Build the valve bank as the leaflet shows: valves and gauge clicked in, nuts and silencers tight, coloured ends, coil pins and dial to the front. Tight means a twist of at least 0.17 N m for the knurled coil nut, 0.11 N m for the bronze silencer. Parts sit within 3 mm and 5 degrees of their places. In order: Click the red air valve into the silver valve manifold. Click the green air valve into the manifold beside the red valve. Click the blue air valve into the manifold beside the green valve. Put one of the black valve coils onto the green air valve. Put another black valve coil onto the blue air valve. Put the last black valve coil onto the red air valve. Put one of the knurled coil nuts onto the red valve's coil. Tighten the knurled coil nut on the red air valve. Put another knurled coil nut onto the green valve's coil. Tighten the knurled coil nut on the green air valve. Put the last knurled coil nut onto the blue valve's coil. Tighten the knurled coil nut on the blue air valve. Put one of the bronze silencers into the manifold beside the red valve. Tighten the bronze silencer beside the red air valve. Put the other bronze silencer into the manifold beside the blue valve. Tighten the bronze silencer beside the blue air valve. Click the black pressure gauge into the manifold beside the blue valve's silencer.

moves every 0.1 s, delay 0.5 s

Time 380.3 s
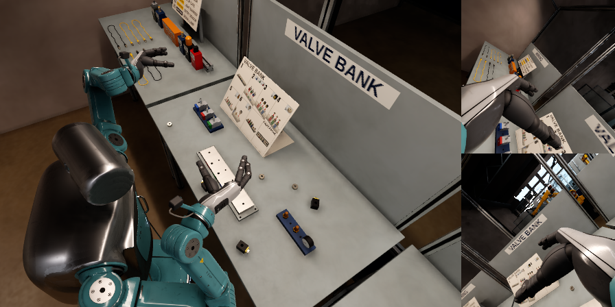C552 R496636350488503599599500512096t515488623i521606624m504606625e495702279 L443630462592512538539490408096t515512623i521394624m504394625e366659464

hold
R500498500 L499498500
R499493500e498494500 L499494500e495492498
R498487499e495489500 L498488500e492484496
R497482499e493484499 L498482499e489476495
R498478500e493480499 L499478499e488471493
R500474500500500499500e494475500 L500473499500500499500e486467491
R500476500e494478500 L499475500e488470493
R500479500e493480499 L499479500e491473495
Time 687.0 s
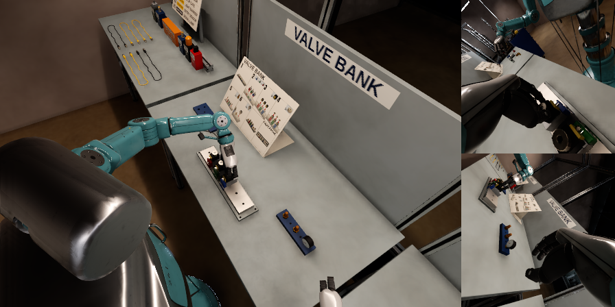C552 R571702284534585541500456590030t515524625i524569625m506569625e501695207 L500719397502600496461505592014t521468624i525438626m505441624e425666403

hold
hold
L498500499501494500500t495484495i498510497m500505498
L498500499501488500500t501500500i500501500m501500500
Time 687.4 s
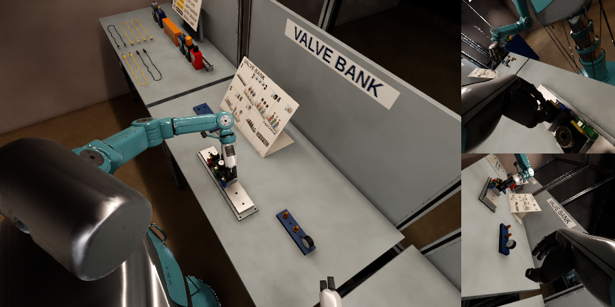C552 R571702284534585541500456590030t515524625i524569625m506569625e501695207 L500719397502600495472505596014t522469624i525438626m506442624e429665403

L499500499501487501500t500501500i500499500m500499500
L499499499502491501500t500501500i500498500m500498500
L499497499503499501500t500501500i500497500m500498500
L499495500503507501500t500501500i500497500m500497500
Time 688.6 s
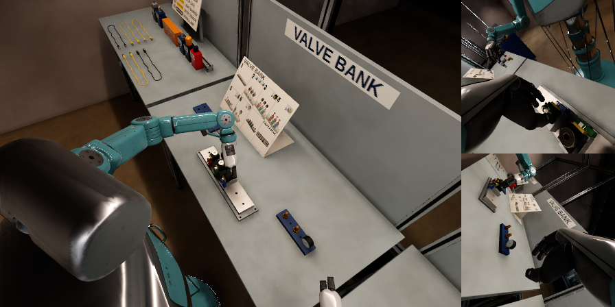C552 R571702284534585541500456590030t515524625i524569625m506569625e501695207 L500716396500600500473500596030t518476625i524431626m506430625e429664403

L500482500
L501472499500496500500
L503467498500491500500
L510476493500486500500e496491505
L518491487500483500500
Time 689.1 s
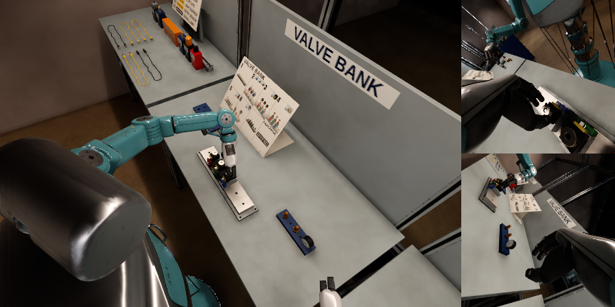C552 R571702284534585541500456590030t515524625i524569625m506569625e501695207 L500714396500600500473500596030t516476625i524431626m506430626e429664404

L522501485500481500500
L523505484499481500500
L523506484499481500500
L522506485500481500500t500499500
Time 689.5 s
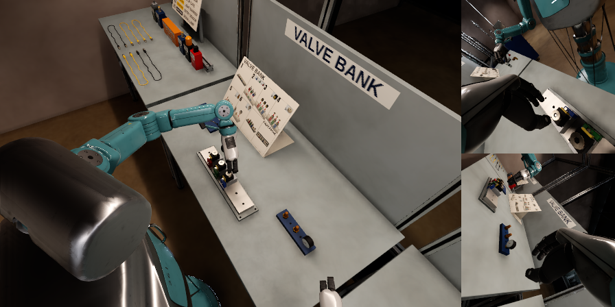C552 R571702284534585541500456590030t515524625i524569625m506569625e501695207 L502703395501600501462500592030t515476625i524431626m506430626e427660406

L522506485500481500500
L523507484500481499500
L522507484500481499500
L522507485500481499500i500501500m500501500
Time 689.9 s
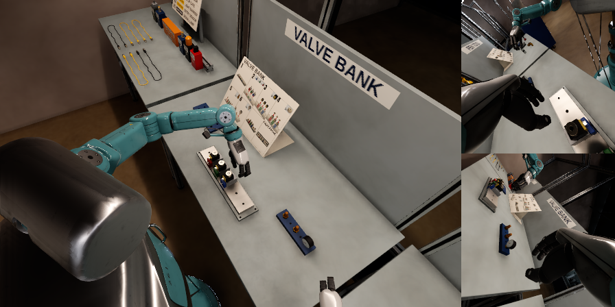C552 R571702284534585541500456590030t515524625i524569625m506569625e501695207 L511704388500600500438500578030t515476625i524431626m506430626e429662404

L522507485500481500500
L522508485500480500500t500499500
L522508484500480499500
L522508484500481499500
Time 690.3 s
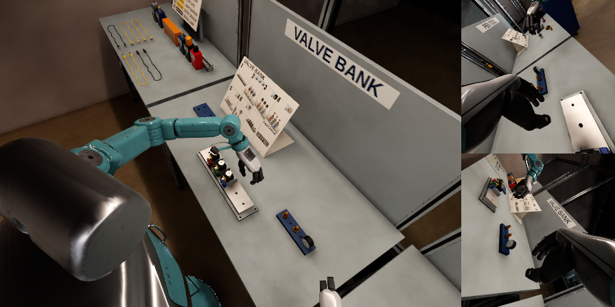C552 R571702284534585541500456590030t515524625i524569625m506569625e501695207 L520706383500600500420500561030t516475625i524431626m506430626e432664403

L522508485500481500500
L522508485500481500500m500501500
L522508485501481500500
L521509485501481500500
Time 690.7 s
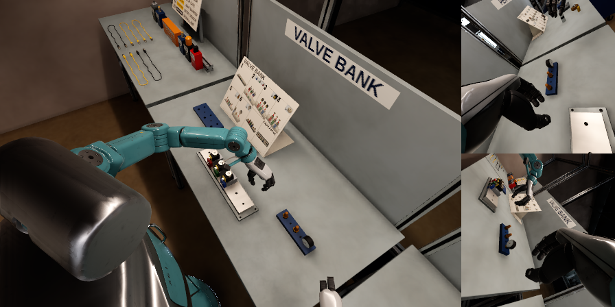C552 R571702284534585541500456590030t515524625i524569625m506569625e501695207 L531710376500600500405500532028t516475625i524432626m506431626e438669398

L521509485500480499500
L521510484500480499500t499499500i500501500
L522510484500481500500
L521511485500481500500
